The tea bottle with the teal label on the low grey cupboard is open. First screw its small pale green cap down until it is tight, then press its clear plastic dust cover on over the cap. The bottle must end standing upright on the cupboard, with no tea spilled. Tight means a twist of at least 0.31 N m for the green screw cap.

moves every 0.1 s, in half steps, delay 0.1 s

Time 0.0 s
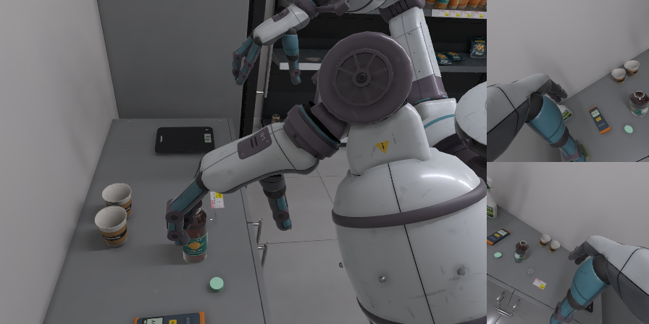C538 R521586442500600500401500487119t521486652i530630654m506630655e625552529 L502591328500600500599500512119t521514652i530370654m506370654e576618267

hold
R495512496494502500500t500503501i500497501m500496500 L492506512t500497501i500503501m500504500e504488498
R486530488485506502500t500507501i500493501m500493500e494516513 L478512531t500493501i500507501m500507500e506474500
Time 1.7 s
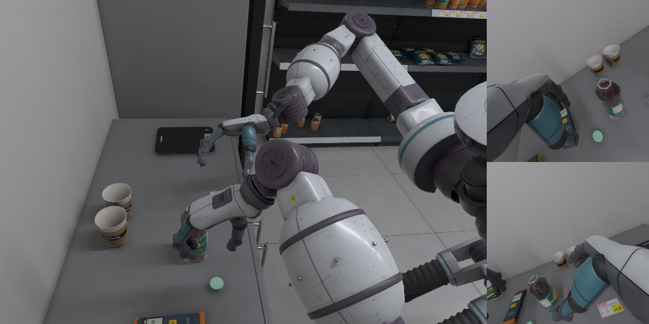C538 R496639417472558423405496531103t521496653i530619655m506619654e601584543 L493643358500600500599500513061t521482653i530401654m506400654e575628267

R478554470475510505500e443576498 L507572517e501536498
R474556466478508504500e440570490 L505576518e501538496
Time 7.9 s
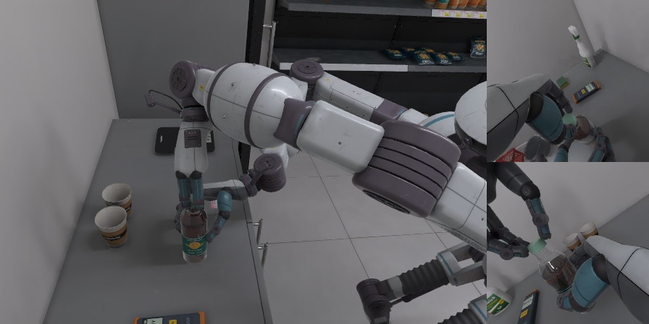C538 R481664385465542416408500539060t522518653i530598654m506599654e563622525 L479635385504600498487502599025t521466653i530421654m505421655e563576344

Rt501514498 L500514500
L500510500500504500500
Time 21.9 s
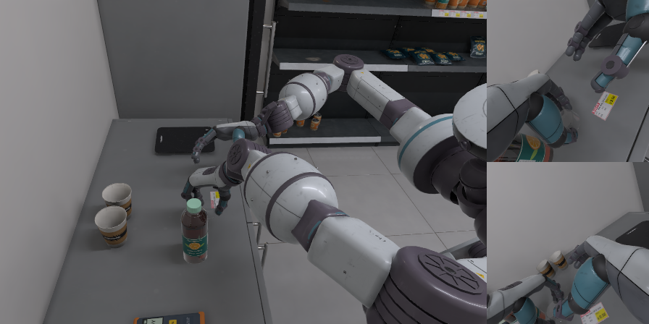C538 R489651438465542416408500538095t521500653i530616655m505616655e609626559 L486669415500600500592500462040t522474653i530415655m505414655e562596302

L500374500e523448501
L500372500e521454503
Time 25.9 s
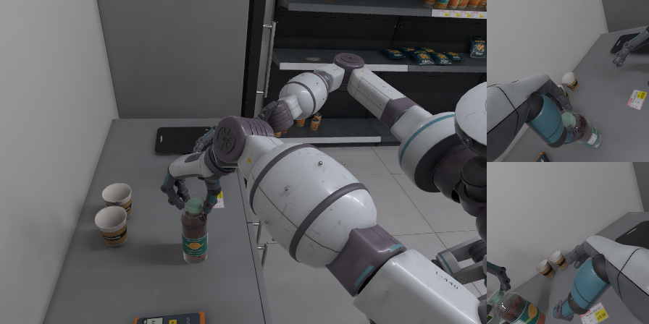C538 R489651438465542416408500538095t521500653i530616655m505616655e609625559 L480640386500600500592500461038t522474653i530416654m506415654e573592283

Lt502476495i499515496m500508498
L502498501t500492499i500505499m500503499
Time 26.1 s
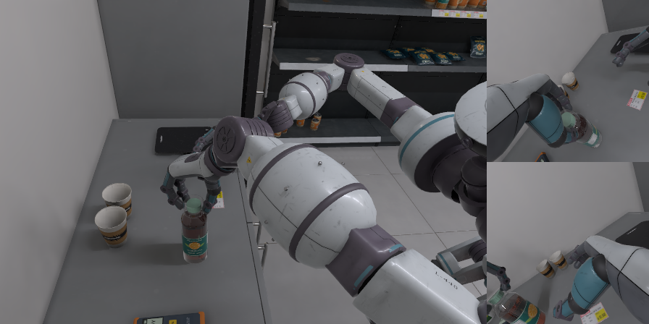C538 R489651438465542416408500538095t521500653i530616655m505616655e609625559 L480640386500600500592500461038t522474653i530416654m506415654e573592283

L502500501t500501500i500499500m500500499
Lm500499500
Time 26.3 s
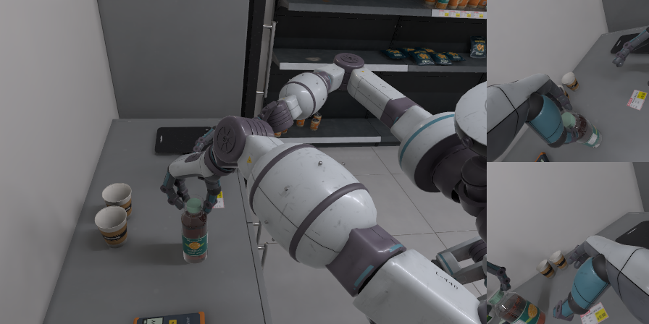C538 R489651438465542416408500538095t521500653i530616655m505616655e609625559 L480640386500600500592500461040t522475653i531416655m506414654e573592283

Li500499500
Lt500500499m500499500
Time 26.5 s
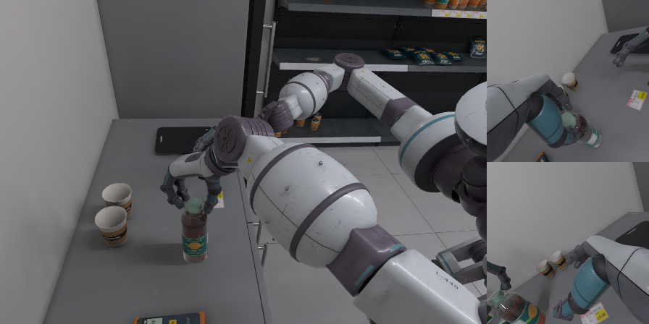C538 R489651438465542416408500538095t521500653i530616655m505616655e609625559 L480640386500600500592500461042t522476653i531414655m506413654e573592283

Lt500503500i500498500m500497500
Lt500506500i500491500m500492500
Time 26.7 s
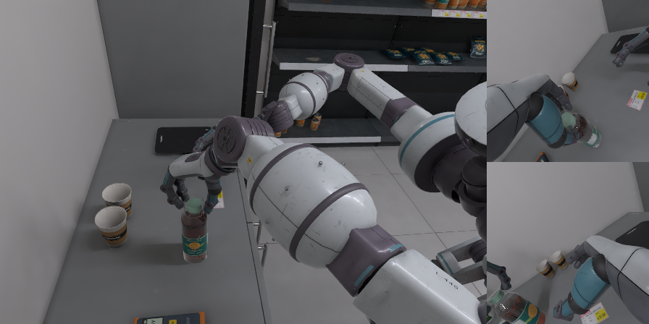C538 R489651438465542416408500538095t521500653i530616655m505616655e609625559 L480640386500600500592500461043t522477653i531414655m506412654e573592283

L500496500t500508500i499488500m500490500
L500476500t500508500i499488500m500489500
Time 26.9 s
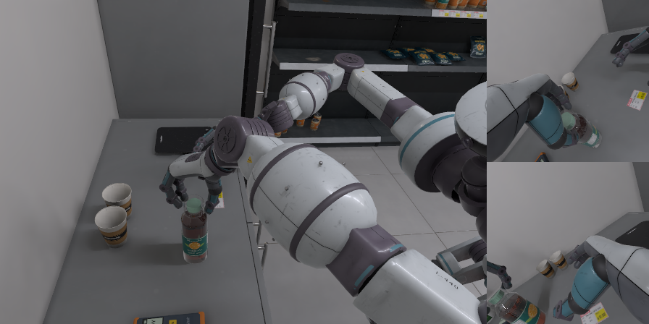C538 R489651438465542416408500538095t521500653i530616655m505616655e609625559 L480640386500600500592500461052t521480653i531408655m506407654e573592283

L501450498t500509500i500489500m500490500e506480505
L508424497i500492500m500492500e513464506
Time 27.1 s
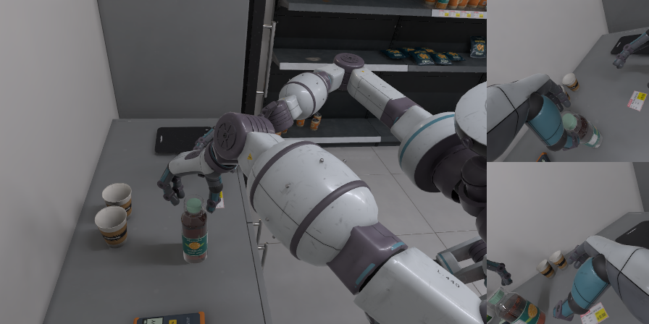C538 R489651438465542416408500538095t521500653i530616655m505616655e609625559 L480637386500600500592500462065t521485653i530401655m506400654e573592283

L516412490t500503500e519460503
L526412488e518472495
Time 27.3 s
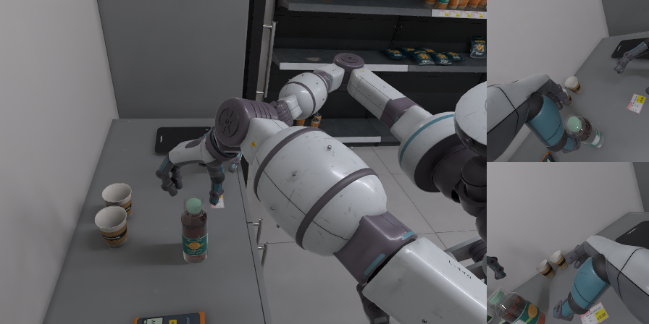C538 R489651438465542416408500538095t521500653i530616655m505616655e609625559 L481628386500600500592500461074t521490653i530395655m506395654e574588283

L532426485e509500487
L527440484
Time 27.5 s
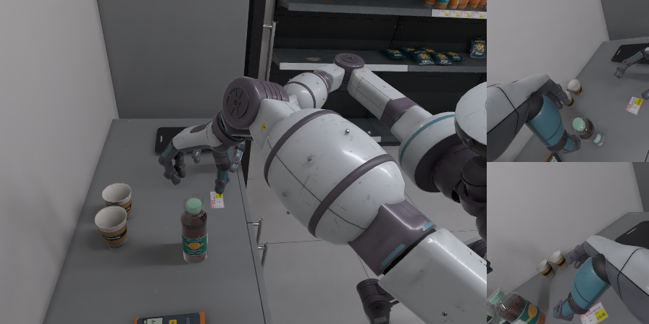C538 R489651439465542416408500538095t521500653i530616655m505616655e609625559 L484619385499600500592500461075t521490653i530394655m506394654e576585283

L522456484
L514472493
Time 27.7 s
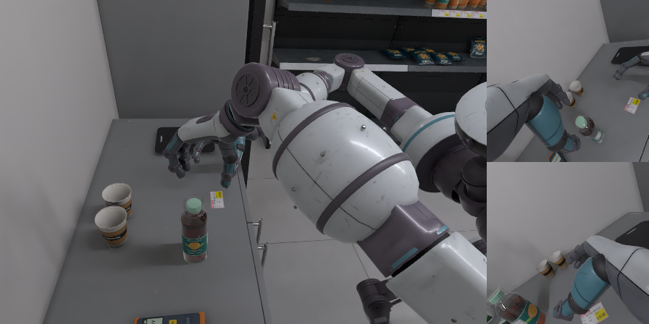C538 R489651438465542416408500538095t521500653i530616655m505616655e609625559 L487614383499600500592501461075t521490653i530394655m506394654e577586281

hold
hold
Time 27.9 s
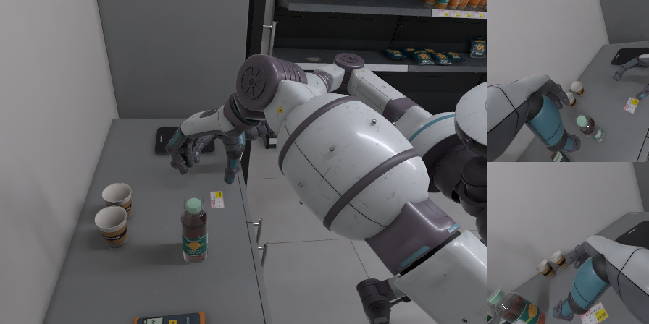C538 R489651438465542416408500538095t521500653i530616655m505616655e609625559 L488611382499600500592500461075t521490653i530394655m506394654e578584280

hold
hold
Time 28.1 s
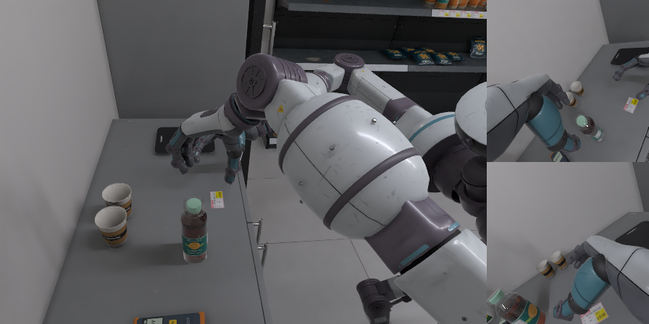C538 R489651439465542416408500538095t521500653i530616655m505616655e609625559 L488611382500600500592500461075t521490653i530394655m506394654e578584281

hold
hold
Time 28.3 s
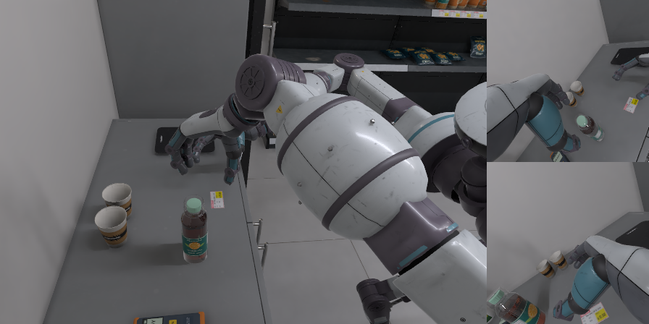C538 R489651438465542416408500538095t521500653i530616655m505616655e609625559 L488611382500600500592500461075t521490653i530394655m506394654e578584281

hold
hold
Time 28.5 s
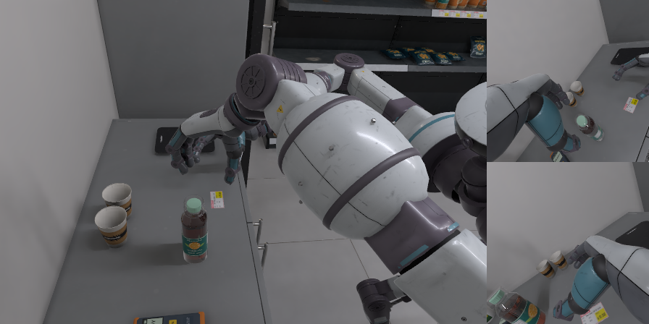C538 R489651438465542416408500538095t521500653i530616655m505616655e609625559 L488611382500600500592500461075t521490653i530394655m506394654e578584281

hold
hold
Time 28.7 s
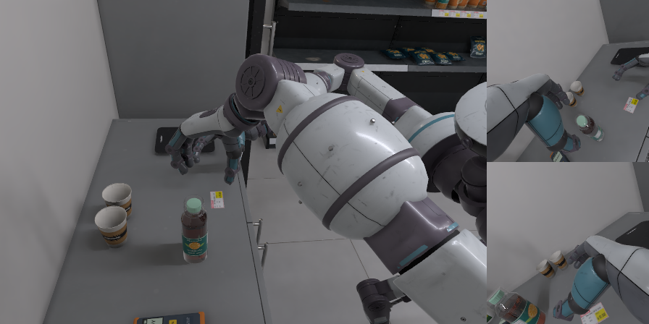C538 R489651438465542416408500538095t521500653i530616655m505616655e609625559 L488611382500600500592500461075t521490653i530394655m506394654e578584281

hold
hold
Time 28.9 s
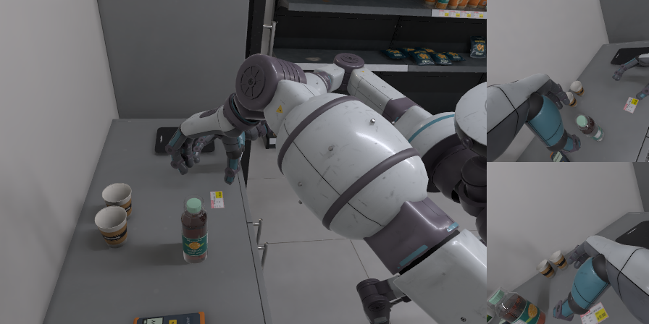C538 R489651438465542416408500538095t521500653i530616655m505616655e609625559 L488611382500600500592500461075t521490653i530394655m506394654e578584281

hold
hold
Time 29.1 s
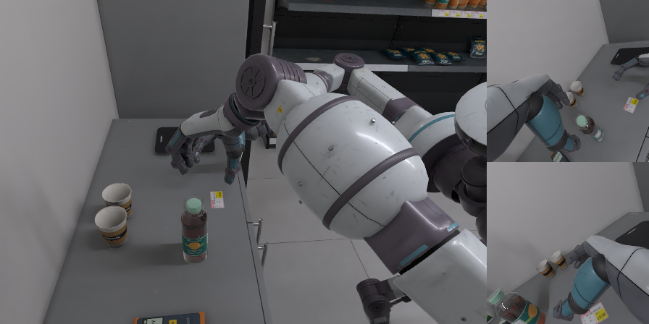C538 R489651438465542416408500538095t521500653i530616655m505616655e609625559 L488611382500600500592500461075t521490653i530394655m506394654e578584281

done
